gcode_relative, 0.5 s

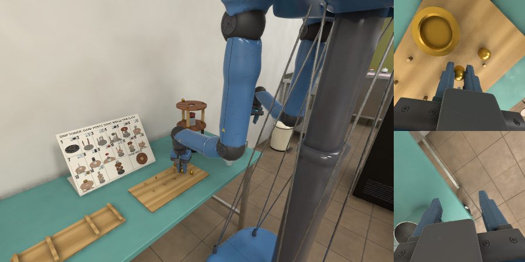R 447 -385 166, 25 -8 -97, -30 -95 0, 65. L 414 193 47, 8 -11 -99, -82 -58 0, 20. Base. Camera -312 683 662, 71 -57 -41, -62 -78 1

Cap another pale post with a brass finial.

T2 G91 G1 X-45.3 Y-78.2 Z68.8 A-0.8 B-0.4 C5.5 S0.0
